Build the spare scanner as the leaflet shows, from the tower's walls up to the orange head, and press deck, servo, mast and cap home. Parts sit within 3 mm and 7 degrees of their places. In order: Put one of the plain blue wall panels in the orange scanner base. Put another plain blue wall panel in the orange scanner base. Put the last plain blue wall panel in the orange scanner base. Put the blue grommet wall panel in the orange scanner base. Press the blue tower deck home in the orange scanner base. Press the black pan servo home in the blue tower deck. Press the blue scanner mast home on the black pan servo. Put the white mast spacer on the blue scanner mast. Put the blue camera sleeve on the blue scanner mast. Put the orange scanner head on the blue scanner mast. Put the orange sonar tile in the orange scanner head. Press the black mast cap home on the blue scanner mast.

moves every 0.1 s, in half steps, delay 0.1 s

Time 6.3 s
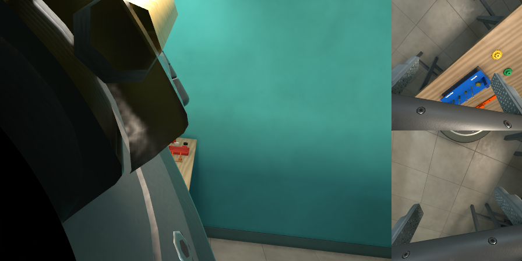C513 R586576317500600500414500448110e644507341 L472569317500600500414500448110e488506256

hold
R500496500 L500496500
R500488500e500488500 L500488500e500488500
R500478500e500476500 L500478500e498476499
R501466498e499466502 L501466498e496464498
R501458498e500460500 L501458498e500460500
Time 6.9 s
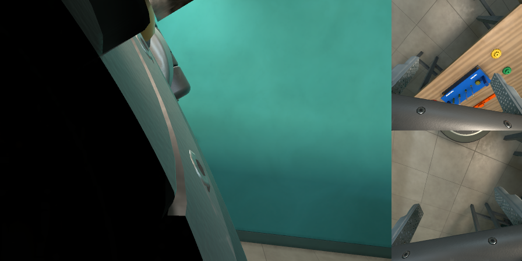C513 R586573317500600500414500448110e644505341 L472566317500600500414500448110e489503256

R500448500e502452496 L500446500e508454502
R500446500e501452494 L500446500e510454503
R500450500e499454497 L500450500e505456503
R500458500e500458500 L500458500e500458500
R500458500e500458500 L500458500e500456500
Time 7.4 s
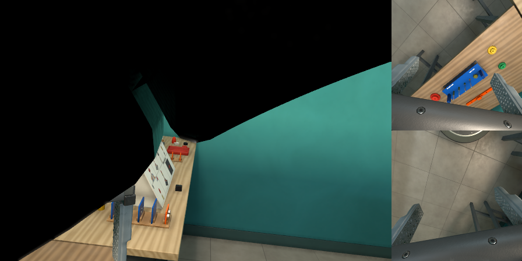C513 R586560317500600500414500448110e645493340 L472553317500600500414500448110e490492257

R500460500e499458502 L500460500e498458499
R500458500e500458500 L500458500e498458499
R500456500e500456500 L500456500e500458500
R501456498e500456500 L500454500e502456501
R501456498e500456500 L500456500e500456500
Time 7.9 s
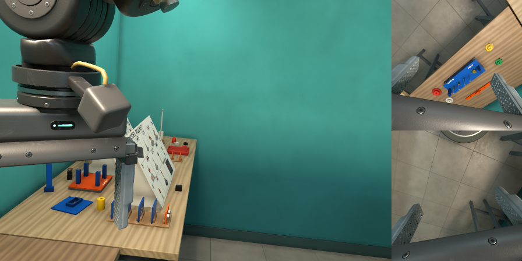C513 R586549317500600500414500448110e645482340 L472542317500600500414500448110e490480257

R500456500e500456500 L500456500e500456500
R500458500e500458500 L500458500e498458499
R500460500e499458502 L500460500e498458499
R500456500e500458500 L500458500e500458500
R500456500e500458500 L500456500e500458500
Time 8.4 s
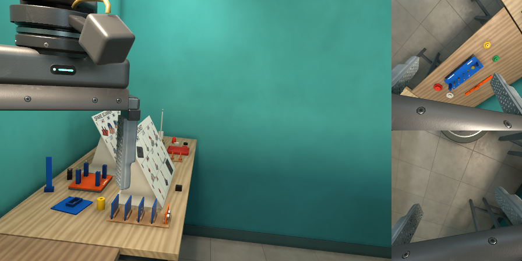C513 R586538317500600500414500448110e645470340 L472531317500600500414500448110e490469257

R500458500e500458500 L501456498e500458500
R500460500e500458500 L501460498e498458499
R500464500e498462504 L500466500e493460496
R500476500e497468505 L500476500e488466496
R500488500e498482504 L500486500e492482498
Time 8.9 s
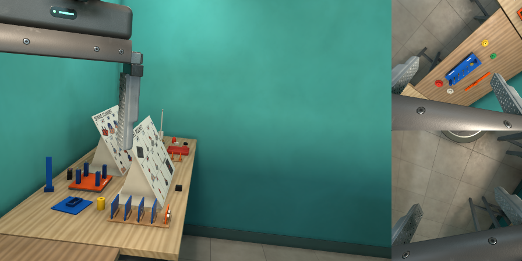C513 R586527317500600500414500448110e645459340 L472520317500600500414500449110e489458257

hold
R500498500
hold
hold
hold
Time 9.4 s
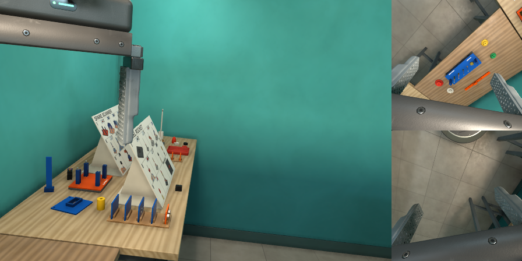C513 R586526317500600500414500448110e644457341 L472519317500600500414500449110e488456256

B501500499
B504500492
B509500479
L502502505 B515500465
R504502506 B520499453
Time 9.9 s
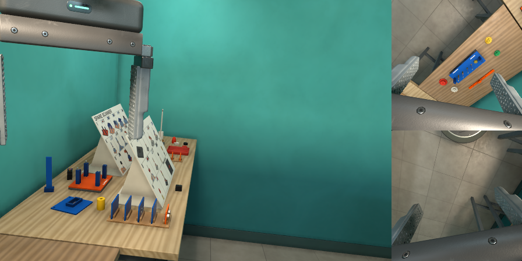C513 R588526319500600500412500452110e647457341 L475519324500600500412500452110e488456261

R504502506 B525499443
L504500506 B529498436
B531498431
B532498427
B532498427
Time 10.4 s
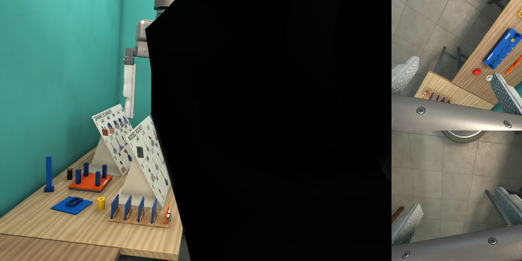C513 R606526333500600500403500474110e667457340 L497520365500600500403500474110e495456298

B531498430
B530498434
B526498443
B521499454
B516499466
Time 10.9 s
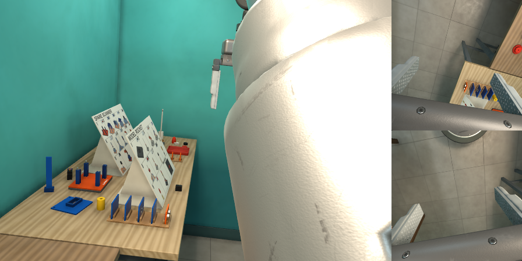C513 R628526343500600500400500499110e688457333 L530520401500600500400500499110e511456337

L494496492 B510499478
B504500491
R496498496 B503500499
L496498496 B506500500
R498500502 B511500500
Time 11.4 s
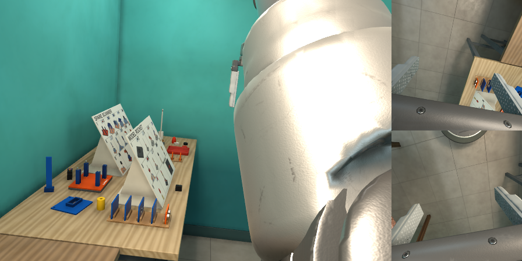C513 R632526344500600500400500504110e694457331 L537519407500600500400500504110e517456347

B516500500
B521500501
B526500501
B530500501
B534500501
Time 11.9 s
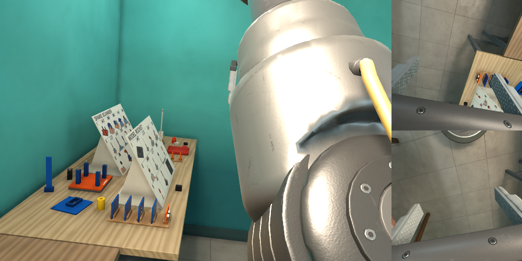C513 R633526355500600500400500505110e694457341 L538519419500600500400500505110e517456357

B539500501
B543500501
B546500501
B551500501
B554500500
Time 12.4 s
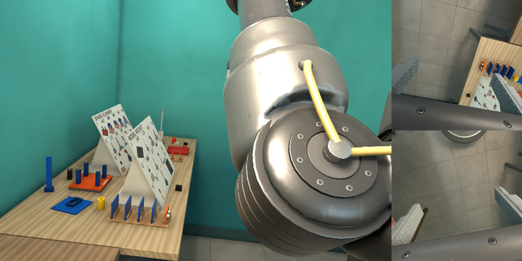C513 R633526379500600500400500504110e695457363 L538519442500600500400500504110e518456379

B556500500
B560500501
B563500501
B565500500
B567500500
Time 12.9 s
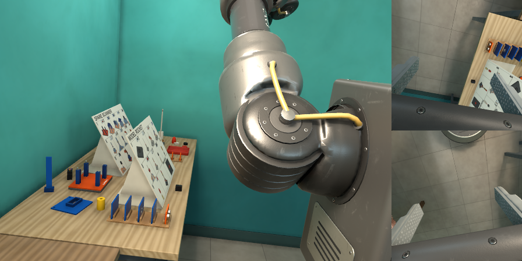C513 R635526411500600500400500504110e696457396 L539519474500600500400500504110e519456411

B569500501
B571500501
B571500501
B573500501
B574500501
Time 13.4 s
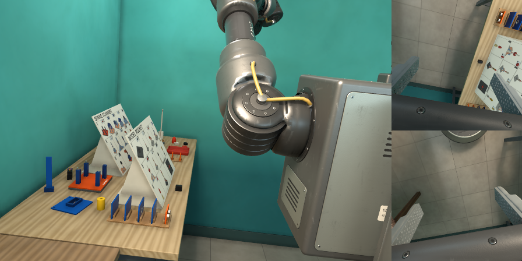C513 R636526451500600500400500504110e698457434 L541519513500600500400500504110e521456449

B573500500
B573500500
B574500501
B572500501
B572500501
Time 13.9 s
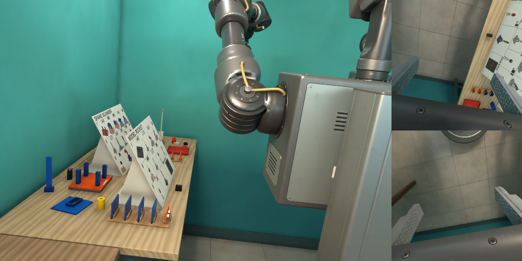C513 R637526492500600500400500504110e699457475 L542519554500600500400500504110e522456490

B570500501
B569500500
B568500500
B564500501
B562500501
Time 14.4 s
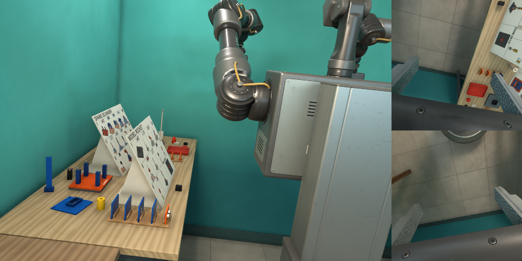C513 R638526530500600500400500503110e700457514 L543519593500600500400500503110e523456529

B560500500
B557500500
B554500501
B550500501
B546500500
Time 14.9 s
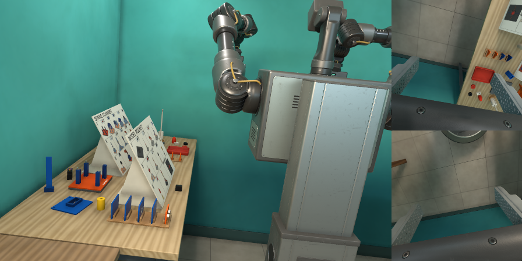C513 R639526562500600500400500503110e701457547 L544519624500600500400500503110e524456561

B543500500
B538500500
B535500500
B530500501
B525500501
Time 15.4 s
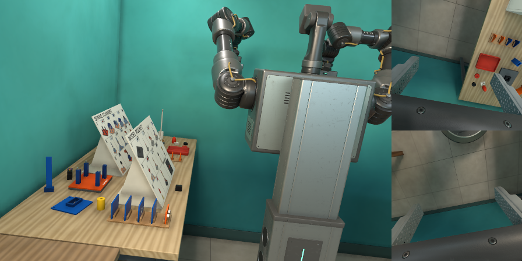C513 R640526584500600500400500503110e702457570 L544519646500600500400500503110e525456584

B520500500
B517500500
B512500500
B507500500
hold
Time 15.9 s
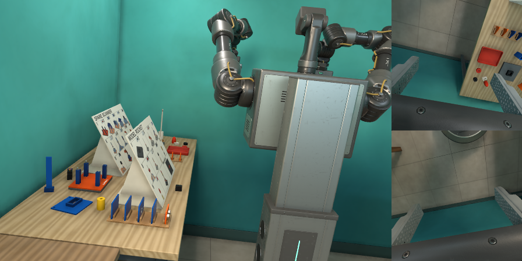C513 R640526594500600500400500503110e702457581 L544519655500600500400500503110e525456594

B502500504
B504500510
B506500518
B509500525
L496504504 B512500531
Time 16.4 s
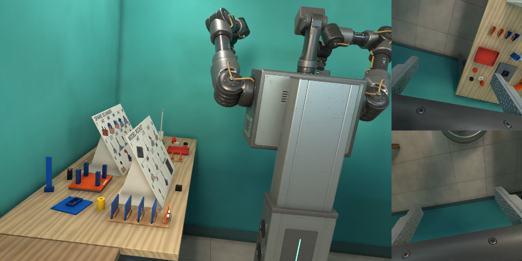C513 R637526597500600500400500499110e700457586 L539519655500600500400500499110e523456595

R496500502 B515500537
L498500498 B517500544
B519501550
L496500500 B521501556
B524501559
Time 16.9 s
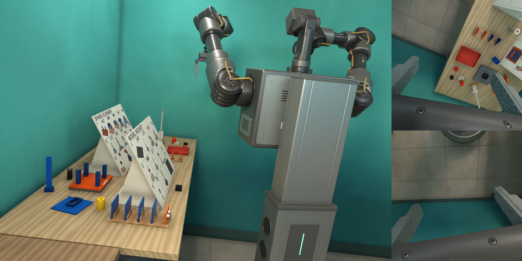C513 R621526611500600500401500483110e686457609 L515519652500600500401500483110e509456590

B526501564
B527502570
B528502574
L497500497 B530502575
B531502577
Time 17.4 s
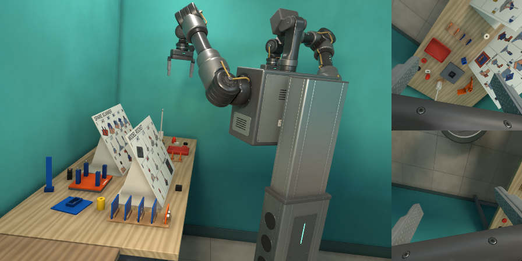C513 R592526628500600500409500458110e656457642 L478519641500600500409500458110e490456580

R498500499 B532502581
L498500499 B532503583
B533503584
B532503582
B532503582
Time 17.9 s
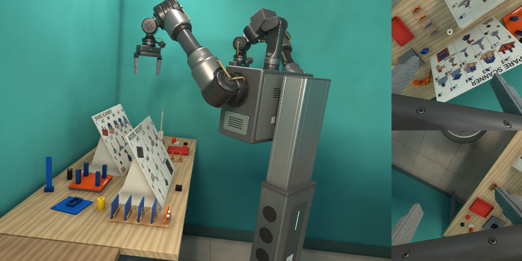C513 R552526638500600500427500432110e609457671 L440519615500600500427500432110e470456560

B532503581
B532503579
B531503577
B530503575
B529502572
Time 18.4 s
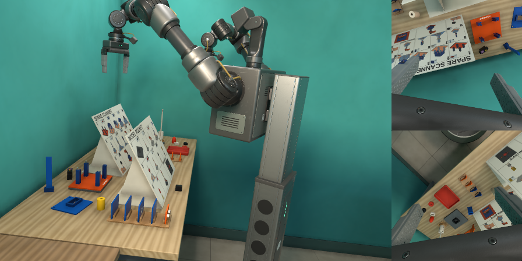C513 R511526635500600500451500413110e555457684 L412519578500600500451500413110e458456535

B528502569
B527502566
L503498501 B525502563
B522502557
B521502553
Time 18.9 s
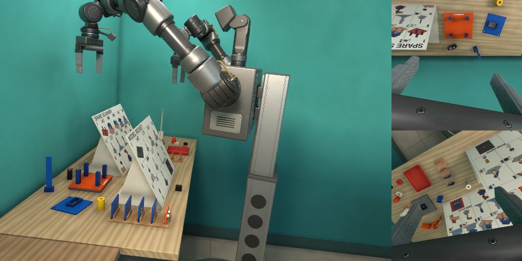C513 R479526623500600500475500403110e508457681 L398519542500600500475500403110e453456512

R504498501 B519501547
L502498501 B517501541
B514501535
B511501530
B508501523
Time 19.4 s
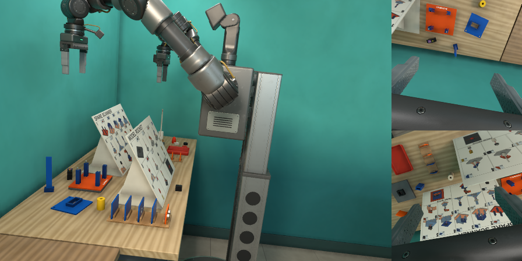C513 R461526611500600500492500400110e478457673 L395519519500600500492500400110e454456497

L504498501 B506501517
R504500502 L502498504 B504501511
hold
hold
hold
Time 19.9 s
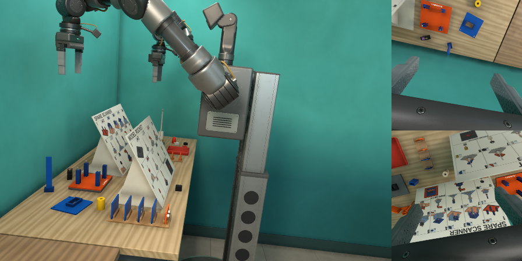C513 R457526608500600500496500400110e470457670 L394519513500600500496500400110e454456493

hold
hold
hold
hold
hold
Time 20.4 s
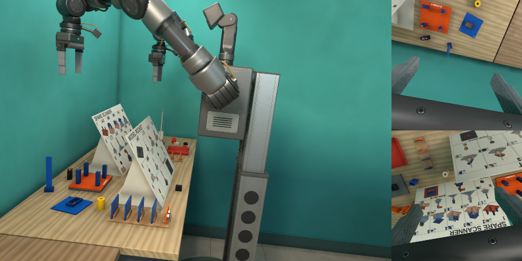C513 R457526607500600500496500400110e470457669 L395519512500600500496500400110e454456493

B500500500
E501512
E504539
E508569
E511590
